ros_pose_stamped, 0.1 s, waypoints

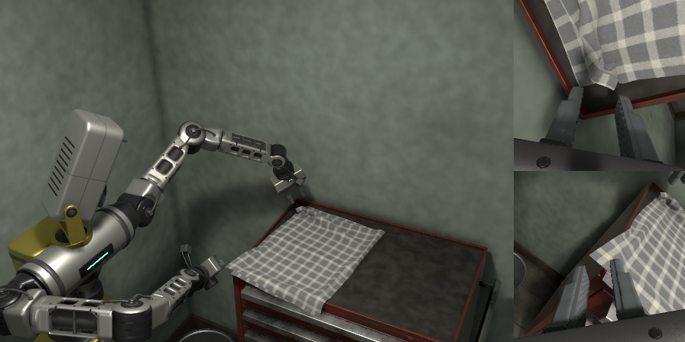R 247 316 1023, -14 88 -45, 62 43 66, 23. L 308 737 1043, 16 34 -93, -61 -70 -36, 33. Camera 1049 -747 2138, -44 74 -51, 87 49 -5
right_pose: {position: {x: 0.2466, y: 0.3162, z: 1.0227}, orientation: {x: -0.248, y: -0.815, z: -0.471, w: 0.226}}
right_gripper: {position: 0.0228}
left_pose: {position: {x: 0.3076, y: 0.7371, z: 1.0433}, orientation: {x: -0.922, y: 0.335, z: -0.015, w: 0.192}}
left_gripper: {position: 0.0330}

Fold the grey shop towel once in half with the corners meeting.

right_pose: {position: {x: 0.2441, y: 0.3230, z: 1.0188}, orientation: {x: -0.247, y: -0.817, z: -0.470, w: 0.226}}
left_pose: {position: {x: 0.3076, y: 0.7559, z: 1.0440}, orientation: {x: -0.920, y: 0.335, z: -0.015, w: 0.204}}
